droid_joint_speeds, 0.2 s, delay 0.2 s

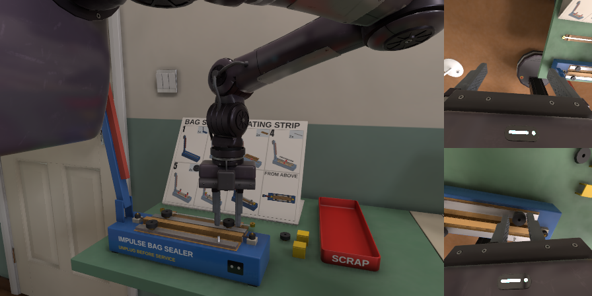R joints 86 47 -106 116 -74 -10 144, 388 -174 88, 0 0 -100, 24 -97 0, 32. L joints 139 44 -131 96 -84 33 132, 494 289 347, 0 0 -100, 0 -100 0, 110. Torso joints 771. Base. Camera -130 -349 341, 92 33 -18, 34 -94 0

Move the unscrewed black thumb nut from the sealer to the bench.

[-0.01, 0.01, 0.00, 0.00, 0.01, -0.01, -0.01, 0.75, 0.00, 0.00, 0.00, 0.00, 0.00, 0.00, 0.00, 0.00, 0.000, 0.000, 0.000, 0.00]
